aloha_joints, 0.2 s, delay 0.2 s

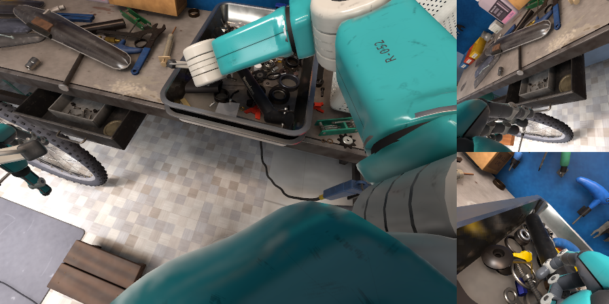R joints 100 37 -120 91 35 -73 125, 471 -190 59, 32 -5 -95, 68 -69 27, 33, tips 10 1 75, 10 60 75, 4 29 49, -7 26 43, -14 26 39. L joints 56 44 -32 141 50 -116 60, 314 128 152, 0 0 -100, -100 0 0, 63, tips 10 8 81, 14 -69 82, 3 -70 83, -8 -70 80, -19 -69 68. Torso joints 307. Camera 105 -32 379, 41 -23 -88, -49 -87 0
[0.977, 0.763, -0.566, 2.456, 0.867, -2.021, 1.047, 1.00, 0.010, 0.008, 0.081, 0.014, -0.069, 0.082, 0.003, -0.070, 0.083, -0.008, -0.070, 0.080, -0.019, -0.069, 0.068, 1.750, 0.641, -2.088, 1.595, 0.615, -1.266, 2.176, 0.52, 0.010, 0.001, 0.075, 0.010, 0.060, 0.075, 0.004, 0.029, 0.049, -0.007, 0.026, 0.043, -0.014, 0.026, 0.039, 0.307]

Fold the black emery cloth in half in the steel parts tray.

[0.976, 0.763, -0.566, 2.456, 0.867, -2.021, 1.047, 1.00, 0.010, 0.008, 0.081, 0.014, -0.069, 0.082, 0.003, -0.070, 0.083, -0.008, -0.070, 0.080, -0.019, -0.069, 0.068, 1.743, 0.618, -2.081, 1.505, 0.678, -1.232, 2.095, 0.45, 0.010, 0.003, 0.072, 0.010, 0.059, 0.072, 0.004, 0.029, 0.049, -0.007, 0.027, 0.044, -0.014, 0.026, 0.038, 0.307]
